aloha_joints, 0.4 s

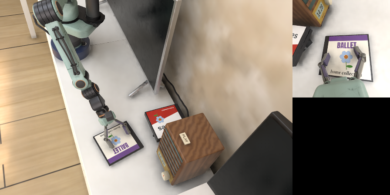R joints -26 64 22 100 -10 -19 -41, 326 407 23, 24 68 -69, 94 -33 0, 68. Camera 722 574 850, -59 -15 -80, -39 92 12
[-0.460, 1.117, 0.377, 1.739, -0.167, -0.331, -0.716, 0.74]

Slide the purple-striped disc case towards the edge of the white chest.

[-0.462, 1.123, 0.375, 1.733, -0.168, -0.331, -0.717, 0.74]
